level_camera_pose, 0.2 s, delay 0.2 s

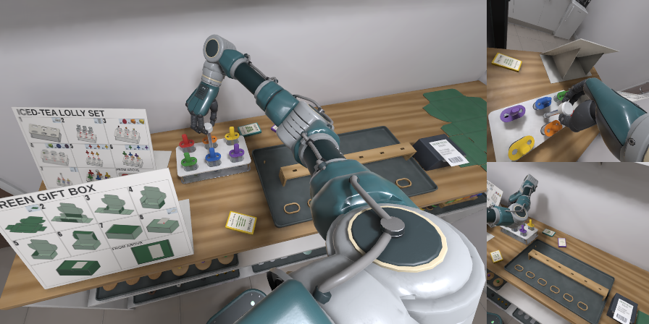R -115 501 495, -1 100 1, -60 1 -80, 23, tips 15 27 124, 23 65 125, 6 66 125, -10 43 56, -22 42 51. Base. Head -34 54. Camera 1591, 0 82 58, 100 0 0
R471625374499600501440501420023t500500500i500500500m500500500r500500500l500500500 B500500500 E500500

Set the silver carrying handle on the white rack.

R471627374499600501440500420008t502523492i498489497m500488495
